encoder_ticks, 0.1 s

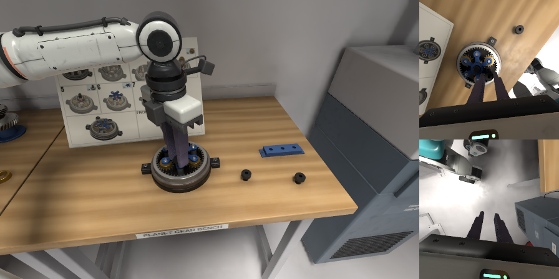R joints -42 102 63 133 -69 98 -42, 302 -312 968, 0 0 -100, 99 10 0, 30. L joints 103 51 -91 109 100 -95 -145, 430 226 936, 1 0 -100, -39 -92 0, 25. Torso joints 294. Base. Head 22 40. Camera 149 32 1273, 71 29 -65, 38 -93 0
1573,3214,2765,3556,1259,3167,1574,30,3215,2630,1007,3291,3184,967,404,25,294,0,0,2048,2300,2506

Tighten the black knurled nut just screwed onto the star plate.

1573,3214,2765,3556,1259,3167,1574,30,3214,2630,1007,3291,3184,967,398,35,294,0,0,2048,2300,2506
